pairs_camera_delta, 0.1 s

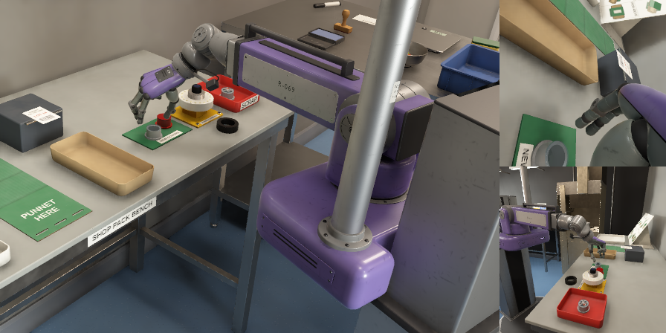R -231 -122 1545, -24 67 71, -89 13 -43, 54, tips 15 13 122, 23 81 123, 6 82 123, -8 32 78, -18 32 71. Base. Camera 776, 12 -85 -51

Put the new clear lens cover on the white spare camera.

position x=+0 y=+3 z=+3 grip=+1 thumb thumb_x=+0 thumb_y=+1 thumb_z=+0 index index_x=+0 index_y=+1 index_z=+0 middle middle_x=+0 middle_y=-1 middle_z=+0 ring ring_x=+0 ring_y=+0 ring_z=-1 little little_x=+0 little_y=+0 little_z=+0
